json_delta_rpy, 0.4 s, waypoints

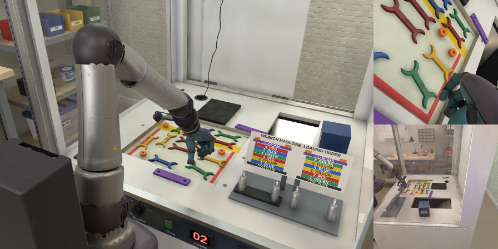R 465 -50 54, -28 -24 -93, 96 -6 -27, 31, tips 15 15 108, 16 79 108, 6 43 74, -10 40 66, -22 39 59. Base. Camera -337 -417 693, 78 40 -49, 46 -89 1

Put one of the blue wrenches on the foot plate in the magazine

{"arm": {"position": {"x": 13.5, "y": 155.6, "z": -36.4}, "rotation": {"roll": 0.6, "pitch": 14.0, "yaw": -1.9}, "grip": 0.33, "index": {"index_x": -0.1, "index_y": 0.1, "index_z": 0.0}, "middle": {"middle_x": 0.0, "middle_y": -0.1, "middle_z": -0.6}, "ring": {"ring_x": 0.0, "ring_y": 0.5, "ring_z": -0.3}, "little": {"little_x": 0.0, "little_y": -0.2, "little_z": -0.7}}}
